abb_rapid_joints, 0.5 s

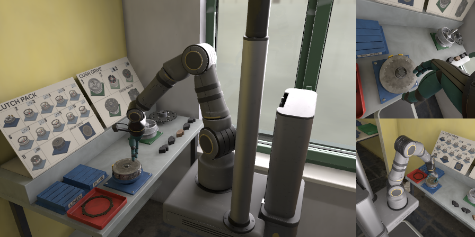R joints 29 12 29 128 -30 34 84, 413 -17 120, -13 36 -92, 48 -79 -37, 55, tips 13 5 104, 20 73 106, 5 73 105. Torso joints 568. Base. Camera -181 780 744, 40 -81 -42, -90 -43 -2
MoveAbsJ [29.3,11.9,29.3,127.5,-30.1,34.3,83.6], vmax, fine, tool0;
g_MoveTo 55.4;
Set_thumb [12.7,5.2,104.3];
Set_index [19.7,72.9,105.5];
Set_middle [5.4,73.4,105.2];
Set_torso [567.8];
Set_base [0.0,0.0,0.0];

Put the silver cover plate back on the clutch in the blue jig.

MoveAbsJ [13.2,5.0,32.6,141.1,-59.1,33.3,113.6], vmax, fine, tool0;
g_MoveTo 56.0;
Set_thumb [12.7,4.9,104.3];
Set_index [19.6,73.2,105.5];
Set_middle [5.3,74.1,105.1];
